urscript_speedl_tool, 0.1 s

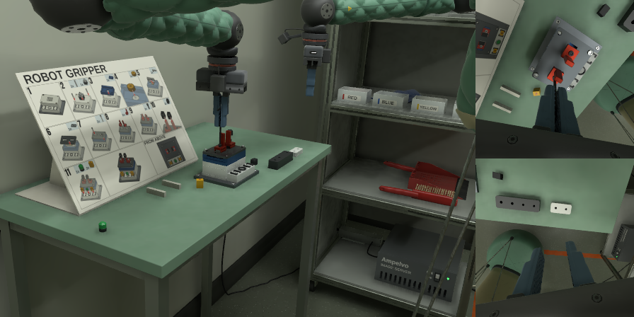R 206 233 1306, 0 100 0, 17 0 99, 30. L -29 281 1114, 0 100 0, 98 0 -20, 3. Base. Camera 1224, 1 32 95, 100 -4 0

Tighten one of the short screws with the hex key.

speedl(in_tool([0.000, 0.000, 0.000, 0.00, 0.00, 0.00]), a=5) # right
rq_move(185) # right
speedl(in_tool([-0.002, -0.003, -0.001, -0.02, -0.02, 2.03]), a=5) # left
rq_move(255) # left
set_base([0.000, 0.000, 0.00])
